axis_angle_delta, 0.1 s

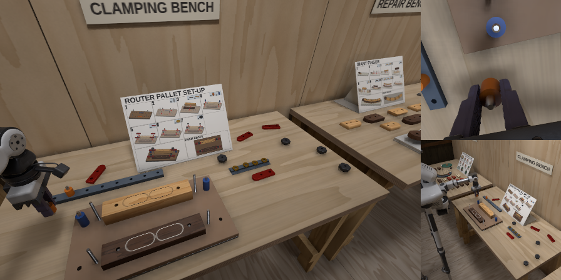R 719 284 109, 2 1 -100, -100 -4 -2, 23. Base. Head -18 36. Camera 253 -28 583, 77 -26 -58, -32 -95 0

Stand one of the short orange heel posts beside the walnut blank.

position: -4.8 -2.1 -1.0; rotation: -0.77 0.63 0.01 0.7; gripper: 0.0
base: 0.0 0.0 0.0
